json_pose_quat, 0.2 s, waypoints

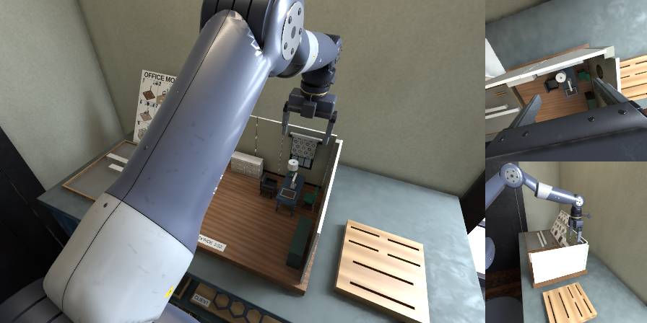R 677 -101 256, -1 0 -100, -3 -100 0, 104. Base. Camera 62 -156 660, 71 28 -65, 37 -93 1
{"arm": {"position": [0.677, -0.101, 0.256], "rotation": [0.000, 1.000, -0.014, -0.004], "gripper": 0.104}, "base": [0.000, 0.000, 0.000]}

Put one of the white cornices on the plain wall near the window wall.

{"arm": {"position": [0.673, -0.100, 0.258], "rotation": [0.001, 1.000, -0.015, -0.005]}}
